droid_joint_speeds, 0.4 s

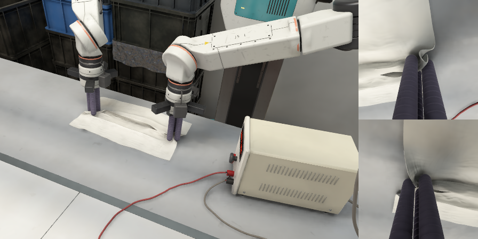R joints 126 60 25 107 -69 -59 -8, 553 -409 15, 8 -1 -100, -86 51 -7, 9. L joints 92 2 69 84 -68 -80 105, 556 -136 14, 8 -1 -100, 1 100 -1, 9. Torso joints 686. Camera 1152 67 569, -75 -24 -62, -36 93 8

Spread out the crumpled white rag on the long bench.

[0.30, 0.55, -0.16, 0.49, -1.20, 0.22, 0.54, 0.96, 0.28, -0.07, -0.24, 0.49, -0.74, 0.13, 0.78, 0.97, -0.005]
